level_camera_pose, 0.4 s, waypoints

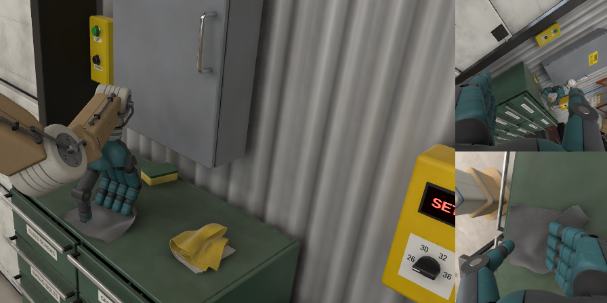R -256 598 963, -8 98 -16, 46 18 87, 70, tips 0 -49 180, 43 47 183, 14 47 183, -14 47 183, -43 47 183. L -847 534 1086, 89 3 46, 25 -87 -43, 156, tips 0 96 180, 43 -93 184, 14 -93 184, -14 -93 184, -43 -93 184. Camera 634, 4 40 92, 100 -9 0
R436650491492598484546518587070t500500500i500500500m500500500r500500500l500500500 L288633521589503546525413457156t500500500i500500500m500500500r500500500l500500500

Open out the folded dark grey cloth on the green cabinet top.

R436644490492598484546518587069t500500501i500499500 Lt500499500i500501500m500501500r500501500l500501500
